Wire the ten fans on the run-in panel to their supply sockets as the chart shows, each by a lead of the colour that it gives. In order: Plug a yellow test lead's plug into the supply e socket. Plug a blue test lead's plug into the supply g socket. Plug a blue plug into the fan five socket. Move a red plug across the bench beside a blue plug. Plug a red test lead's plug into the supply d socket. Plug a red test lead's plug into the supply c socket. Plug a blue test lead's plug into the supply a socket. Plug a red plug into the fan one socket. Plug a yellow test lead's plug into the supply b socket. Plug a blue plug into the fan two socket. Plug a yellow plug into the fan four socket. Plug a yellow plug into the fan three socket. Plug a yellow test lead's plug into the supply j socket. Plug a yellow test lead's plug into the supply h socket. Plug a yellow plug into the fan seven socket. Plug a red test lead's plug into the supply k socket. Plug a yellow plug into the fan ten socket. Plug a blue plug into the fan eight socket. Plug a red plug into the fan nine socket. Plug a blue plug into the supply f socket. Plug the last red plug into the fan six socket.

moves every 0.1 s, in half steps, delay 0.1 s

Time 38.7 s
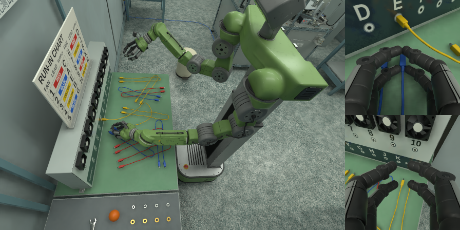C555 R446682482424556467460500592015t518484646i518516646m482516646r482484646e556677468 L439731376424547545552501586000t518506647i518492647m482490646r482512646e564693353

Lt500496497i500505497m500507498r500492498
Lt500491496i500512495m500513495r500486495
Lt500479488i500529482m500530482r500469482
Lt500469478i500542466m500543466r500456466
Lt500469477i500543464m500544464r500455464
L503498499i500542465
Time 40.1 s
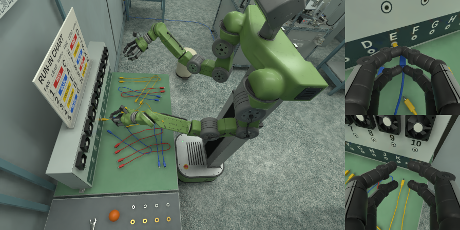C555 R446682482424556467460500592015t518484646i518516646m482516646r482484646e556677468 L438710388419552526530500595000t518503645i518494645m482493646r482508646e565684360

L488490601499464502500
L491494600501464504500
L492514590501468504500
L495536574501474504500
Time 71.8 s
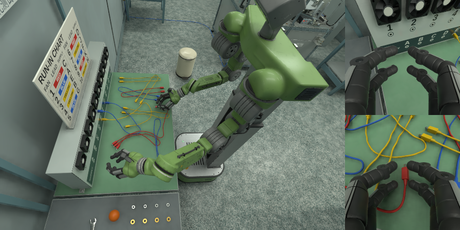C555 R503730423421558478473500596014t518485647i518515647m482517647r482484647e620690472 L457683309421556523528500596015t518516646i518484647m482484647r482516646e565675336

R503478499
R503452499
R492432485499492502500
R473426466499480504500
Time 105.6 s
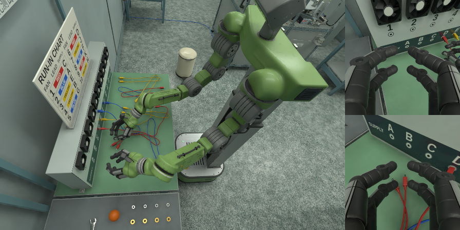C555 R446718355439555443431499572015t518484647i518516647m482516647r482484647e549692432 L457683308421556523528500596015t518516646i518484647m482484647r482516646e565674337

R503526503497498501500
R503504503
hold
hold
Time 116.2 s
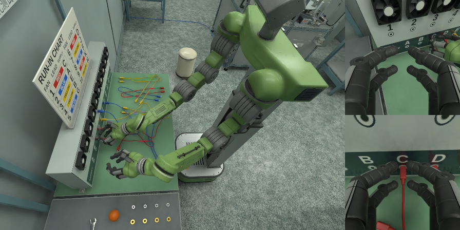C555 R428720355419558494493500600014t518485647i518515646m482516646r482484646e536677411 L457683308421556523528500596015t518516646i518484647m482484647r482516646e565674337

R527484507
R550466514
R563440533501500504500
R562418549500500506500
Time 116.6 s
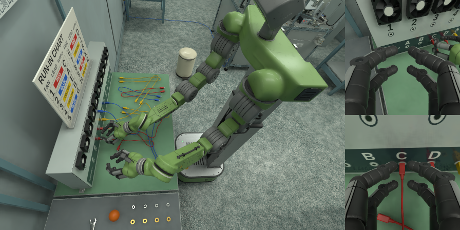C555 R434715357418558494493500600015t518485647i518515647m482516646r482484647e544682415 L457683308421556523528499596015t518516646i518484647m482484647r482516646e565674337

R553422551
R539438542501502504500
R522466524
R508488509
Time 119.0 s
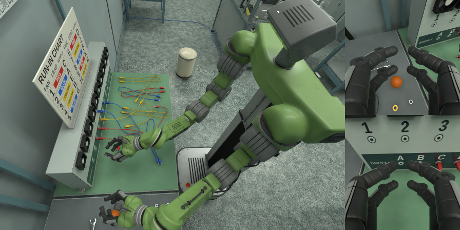C555 R447700326416554494493500600015t518485647i518515647m482515646r482484647e553685382 L459683269421556523528500596015t518516646i518484647m482484647r482516646e568674297

hold
hold
hold
hold
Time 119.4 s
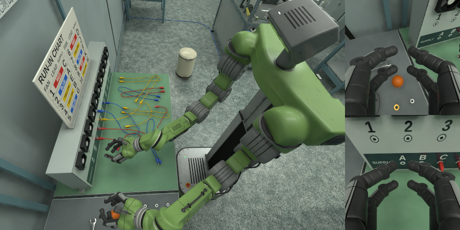C555 R447700326416554494493500600015t518485647i518515647m482515646r482484647e553685382 L459683268421556523528500596015t518516646i518484647m482484647r482516646e568674297

R514502502507488492500
R524508504515474480500
R536512507519462473500
R543516510521452469500
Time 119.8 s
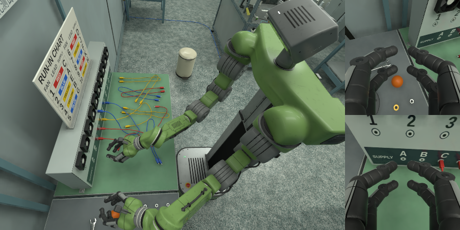C555 R450702326423562489481494598015t518485647i518515647m482515646r482484647e553684384 L459683268421556523528500596015t518516646i518484647m482484647r482516646e568674297

R547518511519446468500
R549518511516442469500
R549518510511438472500
R551518510507436473500
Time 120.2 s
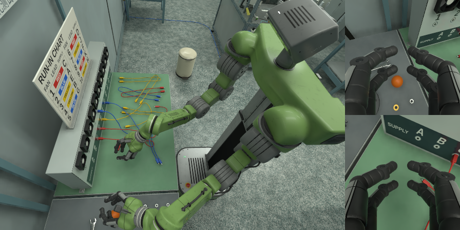C555 R460706327445579472443490581015t518485647i518516647m482515646r482484647e553682390 L459683268421556523528500596015t518516646i518484647m482484647r482516646e568674297

R553518513503434478500
R553518513498434480500
R555520513491434482500
R554518515486434485500
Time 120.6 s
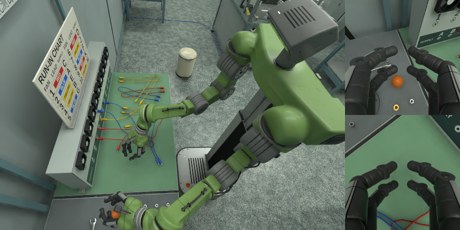C555 R472711329476585454411500546015t518485647i518516647m482515646r482484647e551681395 L459683268421556523528500596015t518516646i518484647m482484647r482516646e568674297

R553518517482434490500
R553518517477436493500
R555520518471438493500
R555520520466440495500
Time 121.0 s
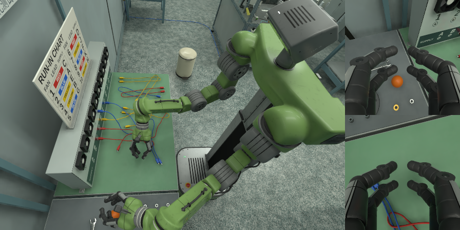C555 R484714331506578438400508500015t518485647i518516647m482515646r482484647e550682399 L459683268421556523528500596015t518516646i518484647m482484647r482516646e568674297

R554524522463444499500
R554528522462448500500
R546536519468460500500e494524511 Le498498499
R536540514477474499500
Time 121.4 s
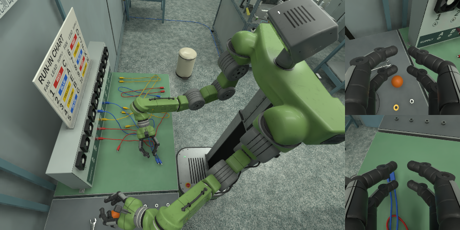C555 R496719335533560427408503461015t518485647i518516647m482515646r482484647e549685403 L459683268421556523528500596015t518516646i518484647m482484647r482516646e568674297

R523528507488488498500
hold
hold
R501500503
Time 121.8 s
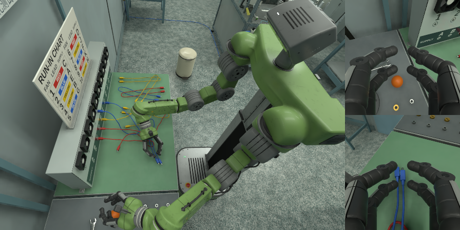C555 R500724336539555426411500454015t518485647i518516647m482515646r482484647e550688403 L459683268421556523528500596015t518516646i518484647m482484647r482516646e568674297

R502502501e496490499 Le500490500
R501512490500498500500
R500524479
R503530478
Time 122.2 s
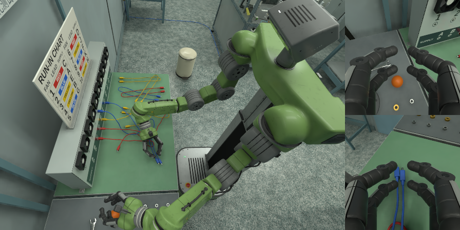C555 R499725335539555426412500453015t518485647i518516647m482515646r482484647e549686403 L459683268421556523528500596015t518516646i518484647m482484647r482516646e568673297

R504524487
R506514496
R504504501
R509502505
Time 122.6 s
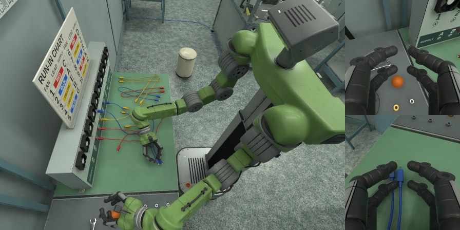C555 R500730331540554426412500453015t518485647i518516647m482515646r482485647e548688401 L459683268421556523528500596015t518516646i518484647m482484647r482516646e568673297

R514502509
R516504509
R516504509r500497501
R512504508r500496501
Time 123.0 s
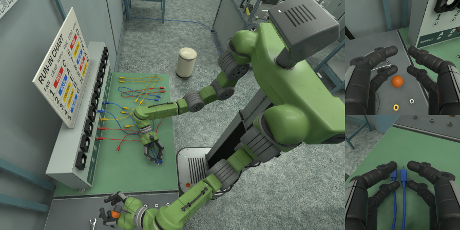C555 R502730332539555426412500453015t518485647i518516647m482515646r482488646e551689402 L459683268421556523528500596015t518516646i518484647m482484647r482516646e568673297

Rr500494501
R500504500r500493502
R494504498t500503500i500497500m500498500r500498502
R496504499t500505500i500495500m500495500r500502501
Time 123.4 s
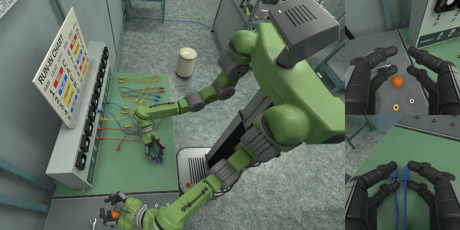C555 R502730333539555426412500453015t518485647i518516647m482515646r482487645e551689402 L459683268421556523528500596015t518516646i518484647m482484647r482516646e568673297

Rt500505500i500495500
Rt500505500i500495500m500495500r500501500
Rt500505500i500495500m500495500
Rt500505500i500495500m500495500
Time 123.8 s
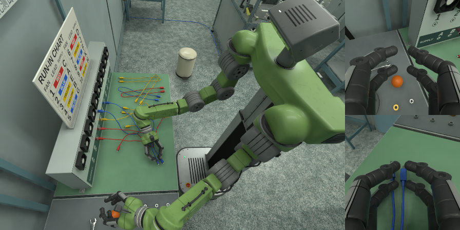C555 R501730333540555426412500453003t518491647i518510647m482510647r482485647e550688402 L459683268421556523528500596015t518516646i518484647m482484647r482516646e568673297

Rt500505500i500495500m500495500
Rt500505500i500494500m500495500
Rt500506499i500493499m500495500
Ri500492499m500495500
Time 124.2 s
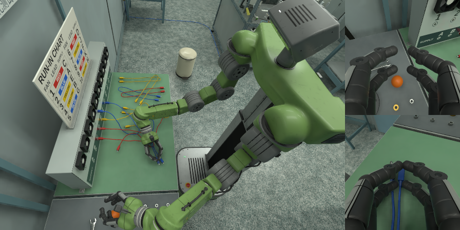C555 R501730333540555426412501453000t518495648i518507648m482505647r482485647e550688402 L459683268421556523528500596015t518516646i518484647m482484647r482516646e568673297

Rt500511495i500484492m500488494r500513495
Rt500522487i500468479m500473482r500530485
Rt500533477i500455463m500460467r500544471
Rt500535473i500452458m500458462r500546466
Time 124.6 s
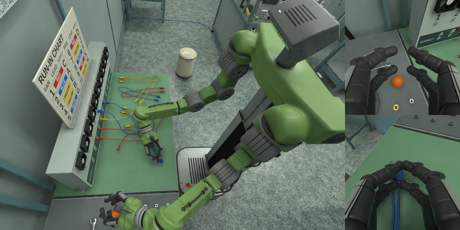C555 R501730332540555426412501453000t518496648i518506648m482501646r482486646e550688402 L459683268421556523528500596015t518516646i518484647m482484647r482516646e568673297

Rt500535474r500546467
hold
R501500503t500534475
R501488503
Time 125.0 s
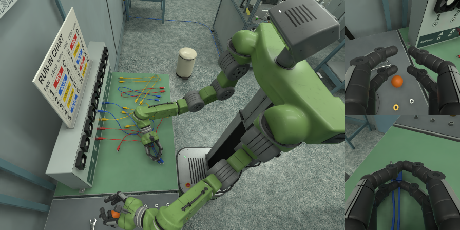C555 R501730332540555426412501453000t518497647i518506648m482501646r482486646e550688402 L459683268421556523528500596015t518516646i518484647m482484647r482516646e568673297

R501474504
R500464506
R502466507
R501478504
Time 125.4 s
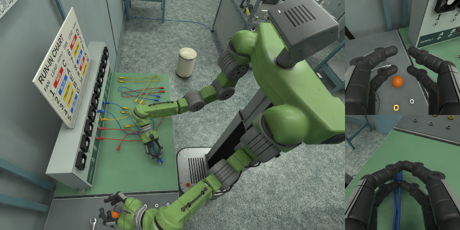C555 R501725333539555426412500453000t518497647i518506648m482501646r482486646e551687402 L459683268421556523528500596015t518516646i518484647m482484647r482516646e568673297

hold
hold
hold
hold
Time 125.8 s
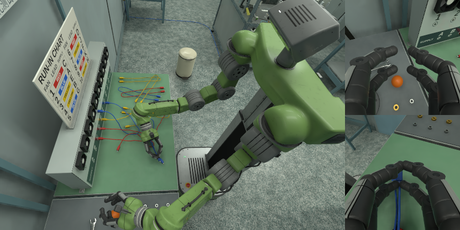C555 R501723333539555426412500453000t518497647i518506648m482501646r482486646e550686402 L459683268421556523528500596015t518516646i518484647m482484647r482516646e568673297

hold
R502500501
hold
hold
hold
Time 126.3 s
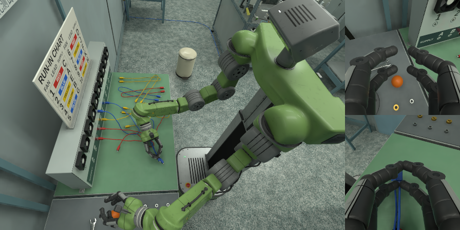C555 R501724333539555426412500453000t518497647i518506648m482501646r482486646e550686402 L459683268421556523528500596015t518516646i518484647m482484647r482516646e568673297

hold
R504512501
R504524501
R501532503
R501530503
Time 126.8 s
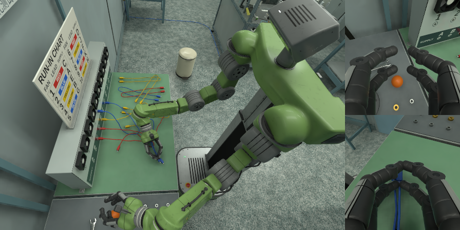C555 R501728333540555426412500453000t518497647i518506648m482501646r482486646e550687402 L459683268421556523528500596015t518516646i518484647m482484647r482516646e568673297

R501518503
hold
hold
hold
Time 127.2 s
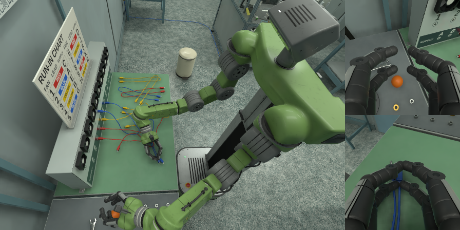C555 R501730333539555426412500453000t518497647i518506648m482501646r482486646e550688402 L459683268421556523528500596015t518516646i518484647m482484647r482516646e568673297

Ri500453459
Rt500526482i500461470m500467473r500538476
Rt500506494i500485489m500490491r500519492
Rt500490500i500506498m500510500r500501500
Rt500488500i500510499m500514500r500497500
Rm500514501r500495501
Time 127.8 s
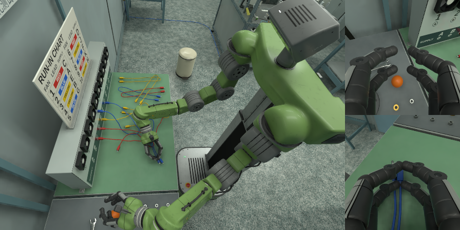C555 R501730333539555426412500453000t518492646i518507645m482507645r482488646e550688402 L459683268421556523528500596015t518516646i518484647m482484647r482516646e568673297

Rm500509501
Rm500503501r500495502
R503498503m500499500r500495502
R499476508r500495502
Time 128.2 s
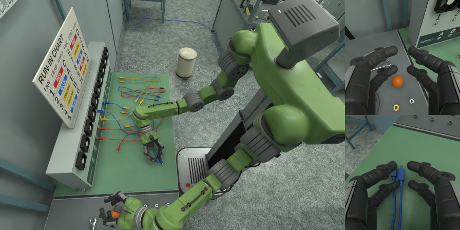C555 R501730333539555426412500453015t518484646i518516646m482517647r482486646e550688402 L459683268421556523528500596015t518516646i518484647m482484647r482516646e568673297

R494450517
R490420524m500499500r500499500
R490404526r500502499
R490408524
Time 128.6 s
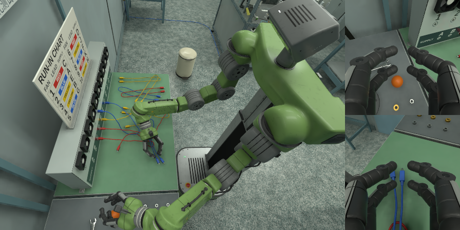C555 R499718337539555426411500454015t518484646i518516646m482516646r482482647e549682404 L459683268421556523528500596015t518516646i518484647m482484647r482516646e568673297

R494426519
R496456511
hold
hold
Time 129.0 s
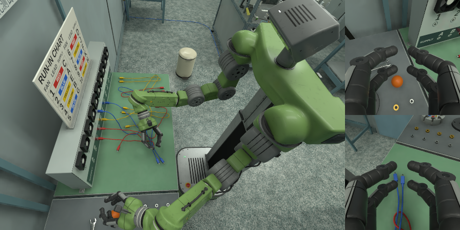C555 R498705340539555426412500453015t518484646i518516646m482515646r482484646e548678404 L459683268421556523528500596015t518516646i518484647m482484647r482516646e568673297

hold
R488530498
R477564495497502501500
R480584489
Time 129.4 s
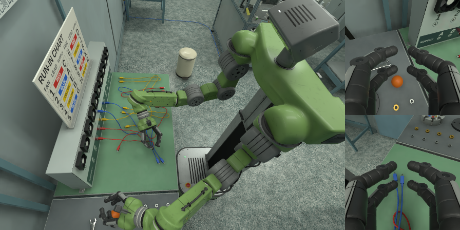C555 R496710339540554426412500453015t518484646i518516646m482515646r482484646e545680404 L459683268421556523528500596015t518516646i518484647m482484647r482516646e568673297

R496586486
R526556483e524538497 Le498498499
R549522486
R540502492
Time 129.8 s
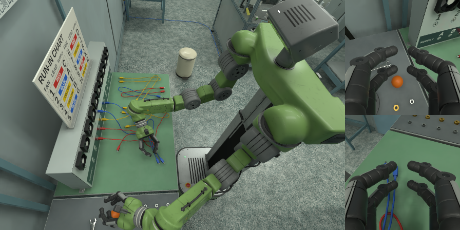C555 R497724336539554425411500454015t518484646i518516646m482515646r482484646e549687403 L459683268421556523528499596015t518516646i518484647m482484647r482516646e568673297

R518498497500502500500
hold
hold
hold
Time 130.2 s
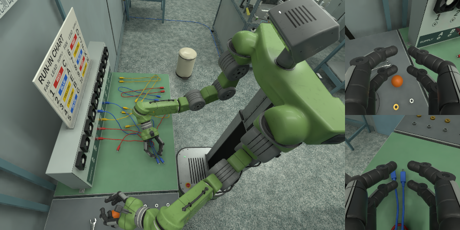C555 R501724335538554425411500455015t518484646i518516646m482515646r482484646e551687403 L459683268421556523528500596015t518516646i518484647m482484647r482516646e568673297

hold
R504514493
R505528485
R505532485
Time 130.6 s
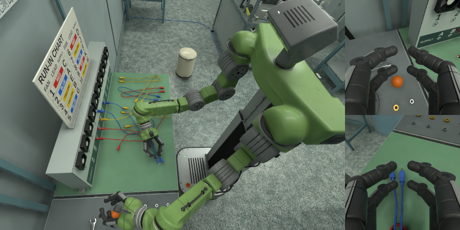C555 R500725334538554425411500455015t518484646i518516646m482515646r482484646e551688403 L459683268421556523528500596015t518516646i518484647m482484647r482516646e568673297

R503526490
R504516495
hold
R508502502
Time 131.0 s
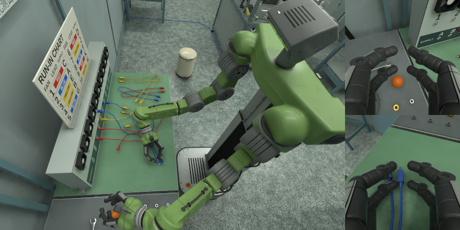C555 R501730332538554425411500454015t518484646i518516646m482515646r482484646e550689402 L459683268421556523528500596015t518516646i518484647m482484647r482516646e568673297

R509502505
R511504506r500500501
R511504506
Rr500497502
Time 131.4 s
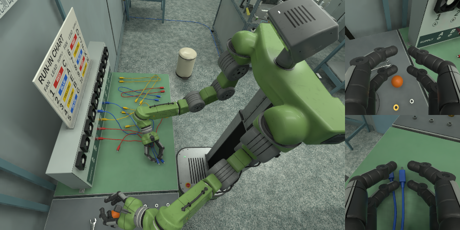C555 R502730332538554425411500455015t518484646i518516646m482515646r482488645e552690403 L459683268421556523528500596015t518516646i518484647m482484647r482516646e568673297

Rr500495502
Rr500493503
R502502501t500502500i500498500m500498500r500498502
Rt500504500i500496500m500495500r500501501
Rt500504500i500496500r500503501
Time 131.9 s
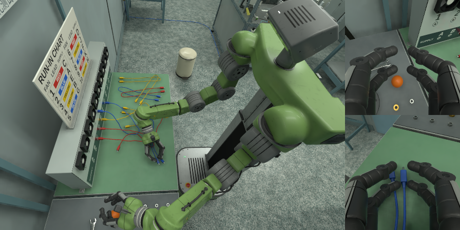C555 R502730332538554425411500455014t518485646i518515646m482515646r482489646e552690403 L459683268421556523528500596015t518516646i518484647m482484647r482516646e568673297

R504504501500502500500t500504500i500496500m500495500r500503501
Rt500504500i500496500m500495500r500504500
R502504501t500504500i500496500m500495500r500505500
Rt500504500i500496500m500500499r500501500
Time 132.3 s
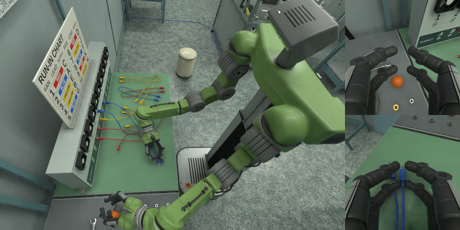C555 R502730333538554425411500455004t518491646i518510646m482510647r482490647e552690403 L459683268421556523528500596015t518516646i518484647m482484647r482516646e568673297

Rt500504500i500495500m500501499r500500499
Rt500504500i500495500r500500499
Rt500505500i500495500
Rt500505499i500494499
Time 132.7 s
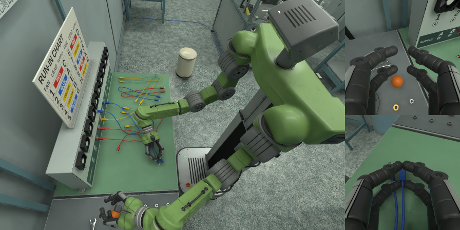C555 R502730332538554425411500455000t518495647i518507648m482511646r482489646e552690403 L459683268421556523528500596015t518516646i518484647m482484647r482516646e568673297

Rt500503499i500497499m500499500
Rt500510495i500484492m500487495r500513495
Rt500522487i500468480m500471484r500529484
Rt500532477i500456464m500460470r500542469
Rt500533476i500454461m500459467r500543466
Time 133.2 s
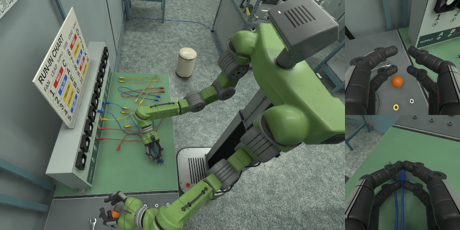C555 R502730332538554425411500455000t518496647i518506647m482507645r482491646e552690403 L459683268421556523528500596015t518516646i518484647m482484647r482516646e568673297

Rt500532476i500454461r500543466
hold
hold
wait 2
R495478503502500501500
